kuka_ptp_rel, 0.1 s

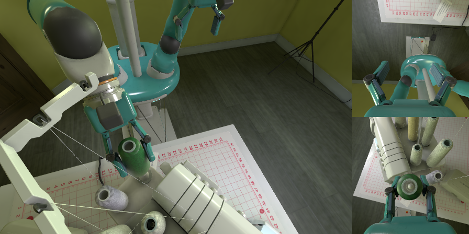R joints -23 40 46 -24 61 8, 689 -62 369, 63 16 -76, 24 -97 0, 46. L joints -28 16 58 -19 114 21, 405 170 436, 0 0 -100, 0 -100 0, 96. Torso joints 589. Camera 810 -31 684, -52 20 -83, 30 95 4

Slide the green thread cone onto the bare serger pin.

R: PTP_REL {A1 0.28, A2 -0.81, A3 3.27, A4 -0.41, A5 -2.36, A6 0.86}
R: GRIP(36.6)
